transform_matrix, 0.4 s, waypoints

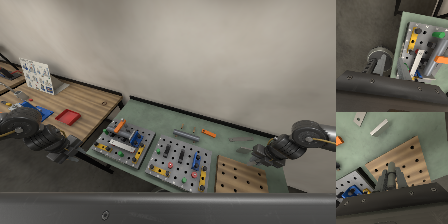R 297 -467 178, 0 0 -100, -58 -81 0, 23. L 310 449 227, 0 0 -100, 91 -42 0, 32. Base. Head 0 51. Camera 127 -1 810, 63 0 -78, 0 -100 0
right matrix: 0.815 -0.580 0.002 0.297 -0.580 -0.815 -0.003 -0.467 0.003 0.002 -1.000 0.178; gripper: 0.023
left matrix: 0.419 0.908 0.002 0.310 0.908 -0.419 0.000 0.449 0.000 0.002 -1.000 0.227; gripper: 0.032
base: 0.000 0.000 0.000
head: 0.001 0.892

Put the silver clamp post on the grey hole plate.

right matrix: 0.815 -0.580 0.002 0.356 -0.580 -0.815 -0.001 -0.310 0.002 -0.001 -1.000 0.179; gripper: 0.010
left matrix: 0.419 0.908 0.002 0.310 0.908 -0.419 -0.002 0.449 0.000 0.003 -1.000 0.227
